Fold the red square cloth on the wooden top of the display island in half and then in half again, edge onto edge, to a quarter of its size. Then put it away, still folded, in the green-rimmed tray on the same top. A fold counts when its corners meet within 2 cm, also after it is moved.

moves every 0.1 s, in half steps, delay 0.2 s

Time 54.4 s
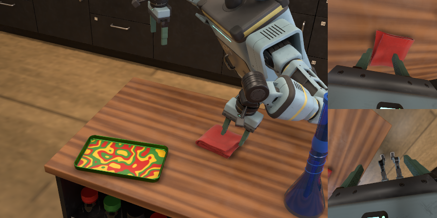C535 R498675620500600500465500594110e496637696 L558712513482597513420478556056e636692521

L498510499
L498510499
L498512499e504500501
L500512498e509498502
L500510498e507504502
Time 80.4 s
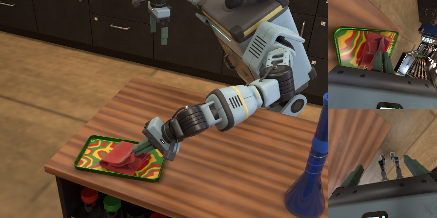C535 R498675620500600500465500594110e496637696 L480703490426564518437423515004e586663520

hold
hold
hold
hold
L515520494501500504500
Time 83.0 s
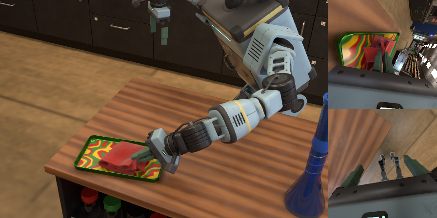C535 R498675620500600500465500594110e496637696 L480712490418554520448416513005e590670518

L492470502498500490500
L492476502
hold
hold
L502500500
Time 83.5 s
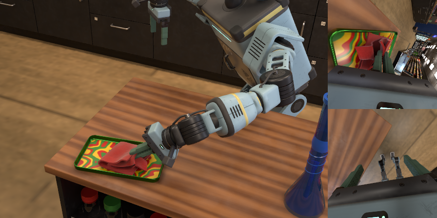C535 R498675620500600500465500594110e496637696 L479707490421558519444418514005e588667519

hold
L500498500
hold
L494484501499500494500
L485460506497500486500e472474513
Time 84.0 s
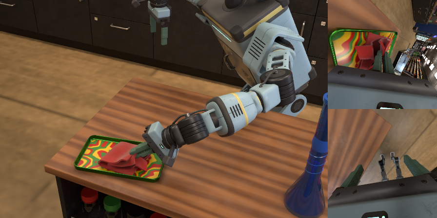C535 R498675620500600500465500594110e496637696 L479707490421558519444418514005e588667519

L480436511496500483500
L482426511496500485500
L492418508495498489500
L504414509492494492500
L513414509490492492500
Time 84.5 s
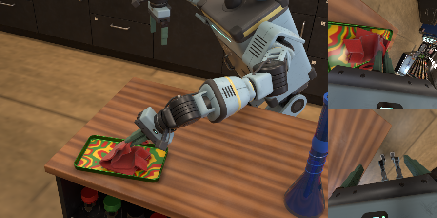C535 R498675620500600500465500594110e496637696 L475693492428567518435426516005e580657524

L517420508492494494500
L512446505495496497500
L504476501498498499500
hold
hold
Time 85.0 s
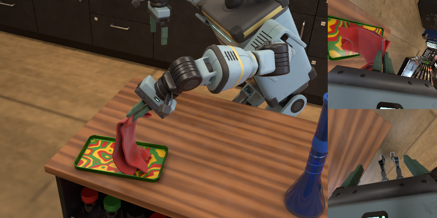C535 R498675620500600500465500594110e496637696 L478674494430571509431430517005e583646527

hold
hold
hold
L499488502
L498476507498498499500
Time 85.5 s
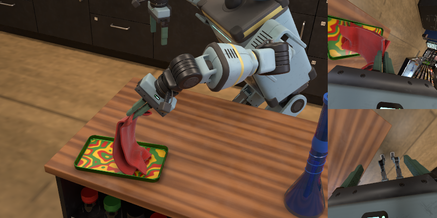C535 R498675620500600500465500594110e496637696 L478674494430571509431430517005e583646527

L496472507
L497476505498498499500
L498486500
hold
hold
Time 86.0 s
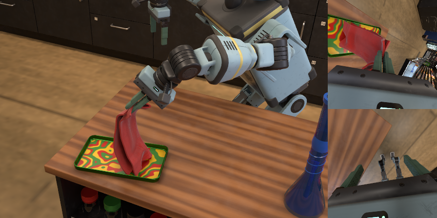C535 R498675620500600500465500594110e496637696 L478669495431572507430431517005e582644528

hold
hold
hold
L506486500501492498500
L515472502503486497500e517486502
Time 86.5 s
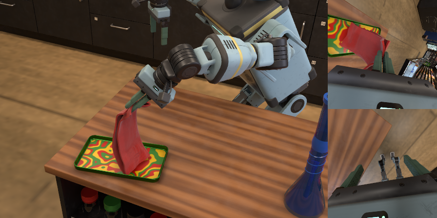C535 R498675620500600500465500594110e496637696 L478669495431572507430431517005e581643529

L523468509506484499500
L528476511508484498500
L528484511506484499500
L523492511506486500500
hold
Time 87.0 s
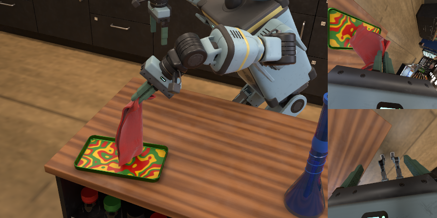C535 R498675620500600500465500594110e496637696 L484662497432573501427432504005e589639529

L504500501502498500500
hold
L500500500
hold
hold
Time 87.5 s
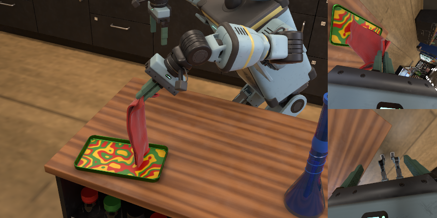C535 R498675620500600500465500594110e496637696 L485662498431573500427431500005e592638529

hold
hold
hold
hold
hold
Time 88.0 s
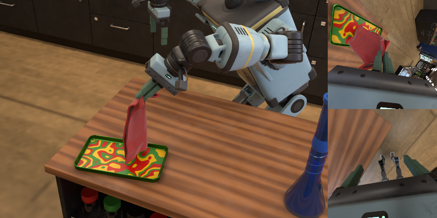C535 R498675620500600500465500594110e496637696 L485662498431573500427431500005e591638529

hold
hold
hold
hold
hold
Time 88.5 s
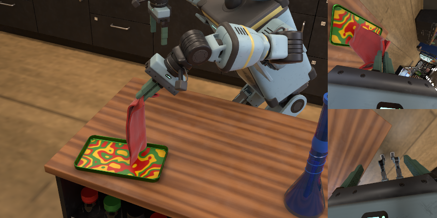C535 R498675620500600500465500594110e496637696 L485662498431573500427431500005e591638529

hold
hold
hold
hold
hold
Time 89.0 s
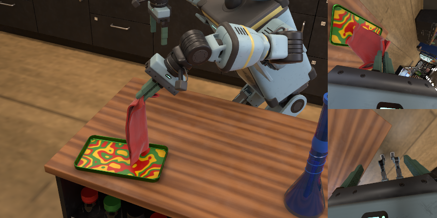C535 R498675620500600500465500594110e496637696 L485662498431573500427431500005e591638529

hold
hold
hold
hold
hold
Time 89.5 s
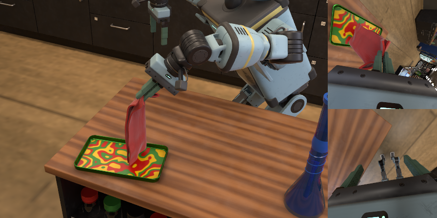C535 R498675620500600500465500594110e496637696 L485662498431573500427431500005e591638529

hold
hold
hold
hold
hold
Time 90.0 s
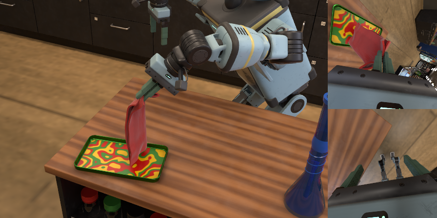C535 R498675620500600500465500594110e496637696 L485662498431573500427431500005e591638529

hold
hold
hold
hold
hold
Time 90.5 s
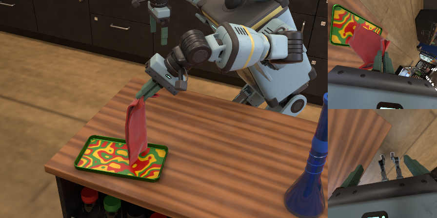C535 R498675620500600500465500594110e496637696 L485662498431573500427431500005e591638529

L510500498500494500500
L517498494500490502500
L523498492500490502500
L521500493502490500500
L521500493502490500500
L520500491500488500500
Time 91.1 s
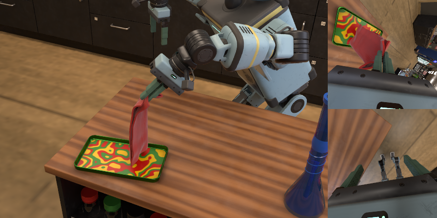C535 R498675620500600500465500594110e496637696 L489662496431572495428431495005e597637528

L521500493500488500500
L519502493500490500500
L507512496
L494522500
L479528505
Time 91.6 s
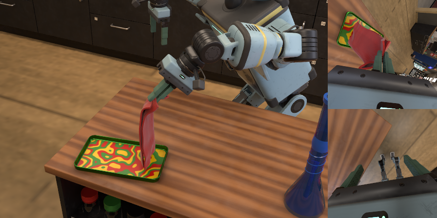C535 R498675620500600500465500594110e496637696 L494663495432572489428431489005e601637528

L469528508
L463528509500502500500
L463528507500504500500
L464532505500506500500
L468534504500508500500
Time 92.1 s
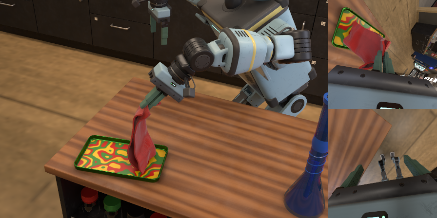C535 R498675620500600500465500594110e496637696 L486671496432573490428431490005e595638528

L482520503500506502500
L494508501
hold
L502500500
hold
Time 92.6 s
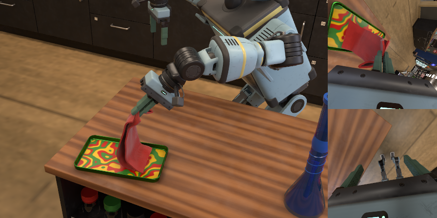C535 R498675620500600500465500594110e496637696 L481675497431572493428431492005e591640527

hold
hold
hold
L484522500500508498500
L467544500500516498500
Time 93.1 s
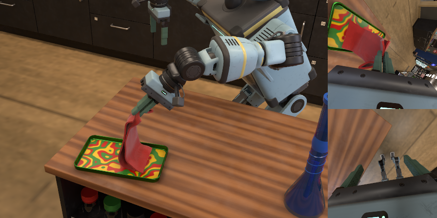C535 R498675620500600500465500594110e496637696 L482675497431572493428431493005e591640527

L463560501500522502500
L469560500499524504500
L485560498500524506500
L497560497500524508500
L515558492502524510500
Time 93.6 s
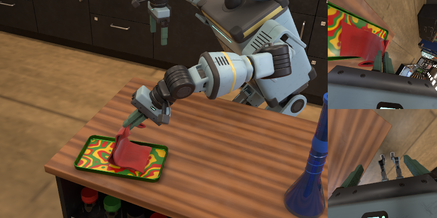C535 R498675620500600500465500594110e496637696 L474688497430572505429430505005e583648526

L524550490502522510500
L519530493501514506500
hold
hold
L500500500498500500500
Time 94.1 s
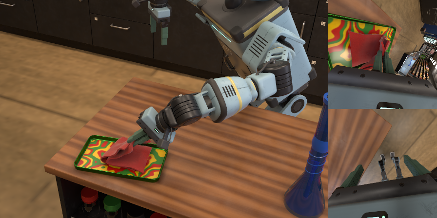C535 R498675620500600500465500594110e496637696 L477700495427566518436425516005e585660521

hold
hold
hold
L489480505500490498500
L477458508500478494500
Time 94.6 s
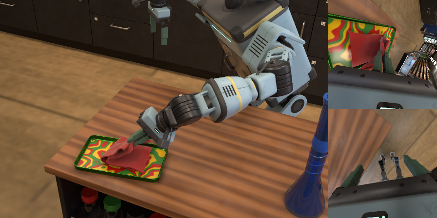C535 R498675620500600500465500594110e496637696 L478700495427566518436425516005e585660521

L473440509500472492500e480454520
L477432508502472491500
L482430503504474493500
L485432500507476494500
L488440501507482496500
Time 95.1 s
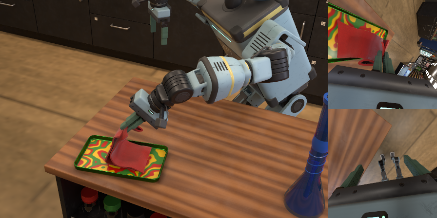C535 R498675620500600500465500594110e496637696 L472685497430571503429430499005e581649527

L486450502508488498500
L485466500506492500500
L488480501504496501500
L494490500
L498496500502500501500
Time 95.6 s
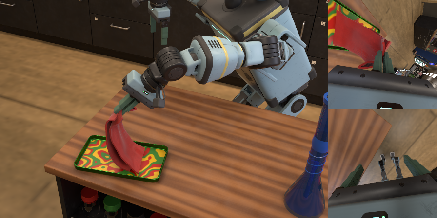C535 R498675620500600500465500594110e496637696 L469673497431572499428431488005e575644532

hold
hold
hold
hold
L492516500498498499500
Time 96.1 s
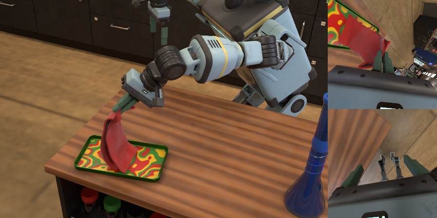C535 R498675620500600500465500594110e496637696 L468673497430572500429431487005e574644532

L484532500495498497500
L476544502491502498500
L473550501492504500500
L475554500492508502500
L480556501493512504500
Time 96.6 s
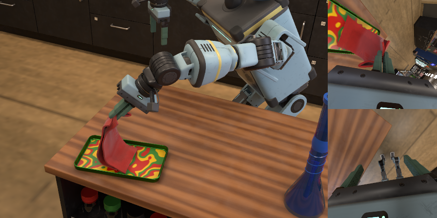C535 R498675620500600500465500594110e496637696 L464681497431573497428431491005e571647532

L491558498495520505500
L503558495498526507500
L520554489501528510500
L529548491501528510500
L521530493500518506500
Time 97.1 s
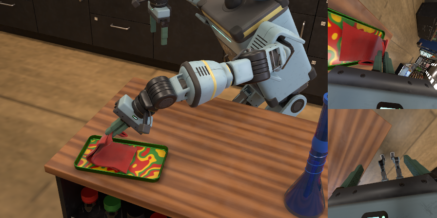C535 R498675620500600500465500594110e496637696 L462695496428569506431428506005e569655529

L508510498
L500500502
hold
L500500500
hold
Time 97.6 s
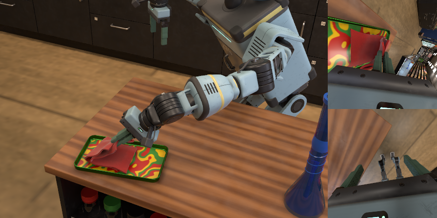C535 R498675620500600500465500594110e496637696 L465700495426566514435425513005e573661526

hold
L510520498500506502500
L521540493503508505500
L524550490504508507500
L520546491502506508500
L513538495
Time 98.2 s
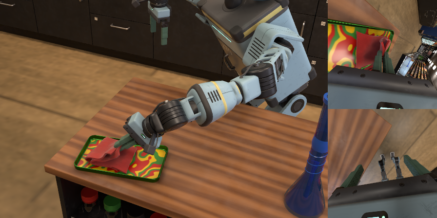C535 R498675620500600500465500594110e496637696 L469707494425564518438423514005e576666523

L508528498
L504516499
L502506500500502500500
hold
hold
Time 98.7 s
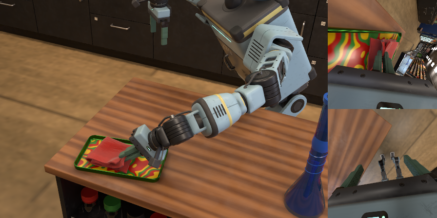C535 R498675620500600500465500594110e496637696 L471713493424562519440422515005e578669522

L494494501500498500523
L492490502498498499500
L506492499e507498496
L523498492499500496500e521500493
L535502485499500494500
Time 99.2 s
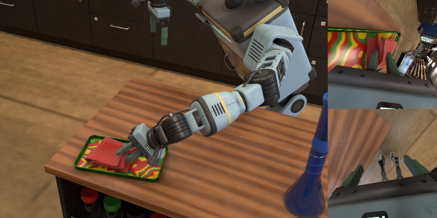C535 R498675620500600500465500594110e496637696 L470712493424563518439422515028e578669522

L534504487498500492500
L526516489498500492500
L513516493498500492500
L507514494
hold
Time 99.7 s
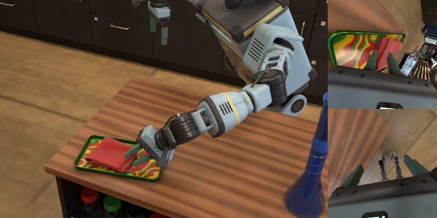C535 R498675620500600500465500594110e496637696 L478714490429568517434427516028e582668521

hold
hold
L492488492500494500500
L481480484500488498497
L471482483500484498500
L465492486500484498500
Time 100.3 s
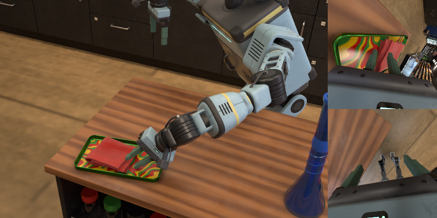C535 R498675620500600500465500594110e496637696 L477714489429568516433427515028e581668521

L468502490500488498500
L476508494500494500500
L487508497500496500500
hold
hold
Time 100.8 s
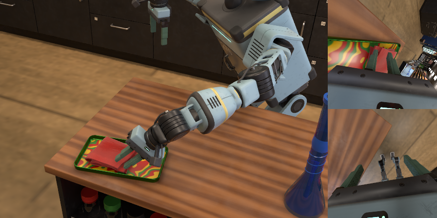C535 R498675620500600500465500594110e496637696 L469713486429570508431428508025e572668525

hold
hold
L500504498
L500508498
L500512500
L500512500
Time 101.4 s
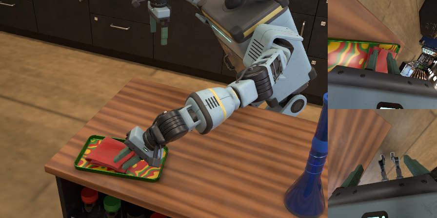C535 R498675620500600500465500594110e496637696 L469713486429570507431428507025e572668525

L501512498
L500500500
hold
hold
hold
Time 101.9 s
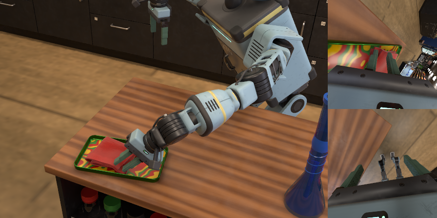C535 R498675620500600500465500594110e496637696 L469715486428569507431428507025e572669525

hold
hold
L493500504
L487500507
L489502507
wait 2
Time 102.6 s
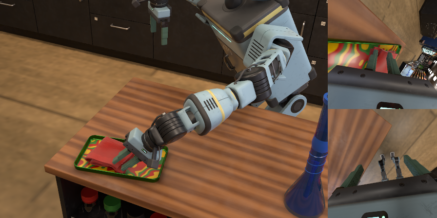C535 R498675620500600500465500594110e496637696 L468715487429570507431428507025e570668525

L492500502500498500500
L483500504500496500500
L477502506500496500500
L477502506500496500500
L478500504500496500500
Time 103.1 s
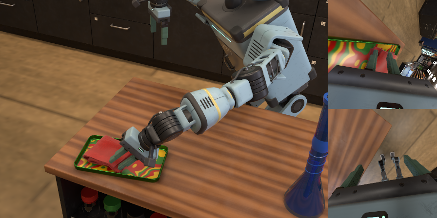C535 R498675620500600500465500594110e496637696 L464715488428570506431428506025e567669527

L479500505500496500500
L481500505500496500500
L483502504
L490502501500498500500
hold
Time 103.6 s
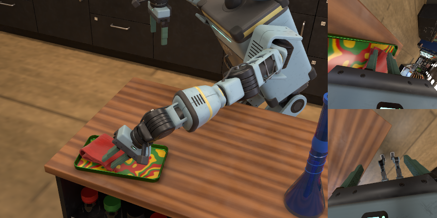C535 R498675620500600500465500594110e496637696 L459715489428570504430428503025e562670530

hold
hold
L510500498500502500500
L519500495500504500500
L529502493500506500500
L531502494500508500500
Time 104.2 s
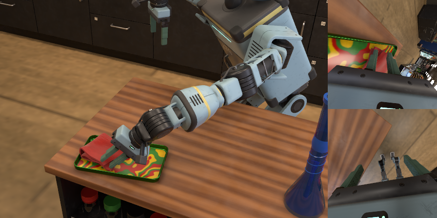C535 R498675620500600500465500594110e496637696 L460714489428570504430428504025e563670529

L533500493500510500500
L536500495500510500500
L536502495500510500500
L535502493500510500500
L533500493500508500500
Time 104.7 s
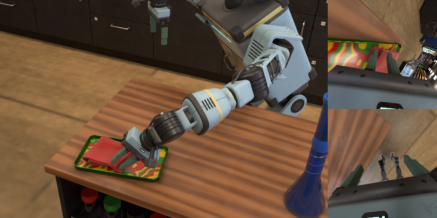C535 R498675620500600500465500594110e496637696 L469715487429569509431428509025e572668525

L533500493500508500500
L530502494500508498500
L524502496500506498500
hold
L504500499
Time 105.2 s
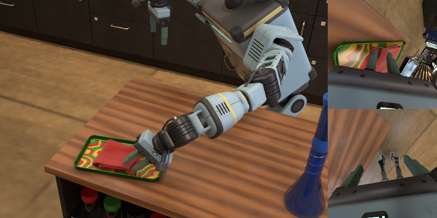C535 R498675620500600500465500594110e496637696 L477715486430569514432428514025e578668522

hold
hold
L505492495
L509484487500500502505
L511486477503498512500
L511494470505496521500
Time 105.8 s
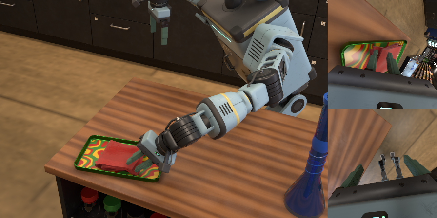C535 R498675620500600500465500594110e496637696 L479714485430570515432428515025e580668522

L513500464506496525500
L513498464506496525500
L513498464505496526500
L514500465504496524500
L509502477502496516500
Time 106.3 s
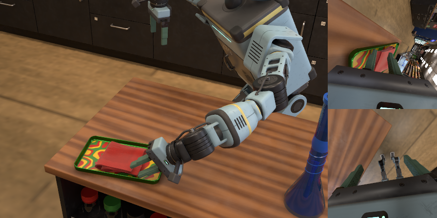C535 R498675620500600500465500594110e496637696 L482712476417554516447416509030e585675519

L504500491
hold
hold
L507494519499502490503
L518490537497504482506
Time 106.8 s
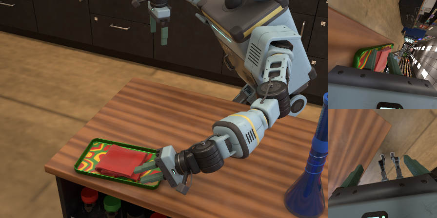C535 R498675620500600500465500594110e496637696 L484712472412545515456411507030e586678519

L523494558495506474500e546464492
L521506567495508472500e536468497
L512508546496506483500
hold
L502502501
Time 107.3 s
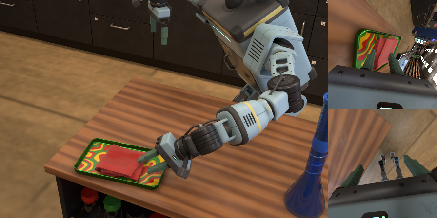C535 R498675620500600500465500594110e496637696 L488711483422560517441420512036e594670517

L500500500502500500500
hold
hold
L492510500496500493500
L484518500495500487500
